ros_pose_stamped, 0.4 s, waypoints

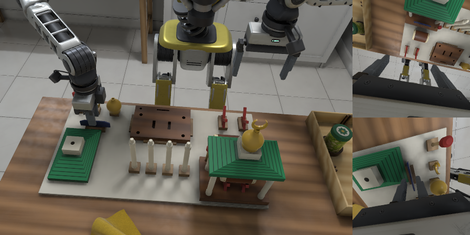R 399 -306 64, 0 0 -100, -100 0 0, 24. L 382 132 263, 0 0 -100, 0 -100 0, 110. Base. Camera 925 -79 701, -65 2 -76, -4 100 6
right_pose: {position: {x: 0.3990, y: -0.3060, z: 0.0645}, orientation: {x: 0.708, y: -0.706, z: 0.000, w: 0.001}}
right_gripper: {position: 0.0244}
left_pose: {position: {x: 0.3817, y: 0.1321, z: 0.2635}, orientation: {x: 1.000, y: 0.001, z: 0.000, w: 0.000}}
left_gripper: {position: 0.1100}
base: {forward: 0.0000, left: 0.0000, turn_left: 0.000}

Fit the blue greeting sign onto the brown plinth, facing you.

right_pose: {position: {x: 0.3988, y: -0.3058, z: 0.0427}, orientation: {x: 0.708, y: -0.706, z: 0.000, w: 0.001}}
right_gripper: {position: 0.0174}
base: {forward: -0.0002, left: 0.0000, turn_left: 0.000}
